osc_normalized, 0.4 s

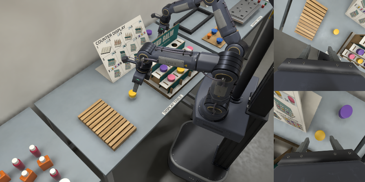R 599 -325 111, 20 5 -98, 26 -97 0, 72. L 435 333 327, 20 3 -98, 15 -99 0, 61. Base. Camera 97 983 1183, 29 -56 -78, -89 -46 0

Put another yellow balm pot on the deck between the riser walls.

[0.017, -0.002, -0.237, 0.000, 0.000, 0.000, -0.31, 0.000, 0.000, 0.000, 0.000, 0.000, 0.000, -0.10, 0.000, 0.000, 0.000]
